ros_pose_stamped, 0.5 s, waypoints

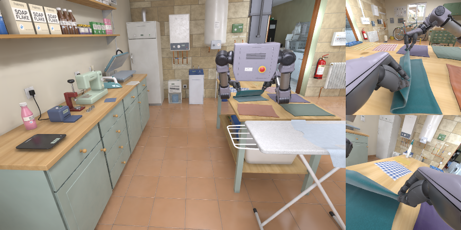R 532 -193 912, 9 39 -92, 92 32 23, 0, tips 15 37 125, 21 51 126, 5 45 63, -12 43 56, -28 40 51. L 456 45 911, -37 -48 -80, -65 75 -15, 0, tips 15 -38 125, 21 -52 126, 5 -45 63, -12 -42 56, -28 -39 51. Base. Camera -1530 188 1459, 88 26 -39, 26 -96 -4
right_pose: {position: {x: 0.5322, y: -0.1934, z: 0.9117}, orientation: {x: -0.551, y: -0.809, z: -0.191, w: 0.073}}
right_gripper: {position: 0.0000}
right_thumb: {thumb_x: 0.0148, thumb_y: 0.0374, thumb_z: 0.1251}
right_index: {index_x: 0.0207, index_y: 0.0508, index_z: 0.1257}
right_middle: {middle_x: 0.0050, middle_y: 0.0449, middle_z: 0.0627}
right_ring: {ring_x: -0.0118, ring_y: 0.0429, ring_z: 0.0557}
right_little: {little_x: -0.0277, little_y: 0.0399, little_z: 0.0508}
left_pose: {position: {x: 0.4558, y: 0.0452, z: 0.9114}, orientation: {x: 0.310, y: -0.896, z: 0.175, w: 0.266}}
left_gripper: {position: 0.0000}
left_thumb: {thumb_x: 0.0151, thumb_y: -0.0376, thumb_z: 0.1251}
left_index: {index_x: 0.0209, index_y: -0.0525, index_z: 0.1263}
left_middle: {middle_x: 0.0050, middle_y: -0.0447, middle_z: 0.0627}
left_ring: {ring_x: -0.0117, ring_y: -0.0424, ring_z: 0.0559}
left_little: {little_x: -0.0276, little_y: -0.0395, little_z: 0.0511}
base: {forward: 0.0000, left: 0.0000, turn_left: 0.000}

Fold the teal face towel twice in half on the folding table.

right_pose: {position: {x: 0.4968, y: -0.2097, z: 0.8903}, orientation: {x: -0.540, y: -0.809, z: -0.226, w: 0.050}}
right_gripper: {position: 0.0005}
right_thumb: {thumb_x: 0.0168, thumb_y: 0.0553, thumb_z: 0.1190}
right_index: {index_x: 0.0198, index_y: 0.0342, index_z: 0.1189}
right_middle: {middle_x: 0.0050, middle_y: 0.0447, middle_z: 0.0632}
right_ring: {ring_x: -0.0116, ring_y: 0.0430, ring_z: 0.0557}
right_little: {little_x: -0.0275, little_y: 0.0400, little_z: 0.0506}
left_pose: {position: {x: 0.4213, y: 0.0285, z: 0.8904}, orientation: {x: 0.260, y: -0.914, z: 0.188, w: 0.247}}
left_thumb: {thumb_x: 0.0169, thumb_y: -0.0544, thumb_z: 0.1190}
left_index: {index_x: 0.0198, index_y: -0.0333, index_z: 0.1178}
left_middle: {middle_x: 0.0050, middle_y: -0.0447, middle_z: 0.0626}
left_ring: {ring_x: -0.0116, ring_y: -0.0435, ring_z: 0.0555}
left_little: {little_x: -0.0274, little_y: -0.0395, little_z: 0.0511}
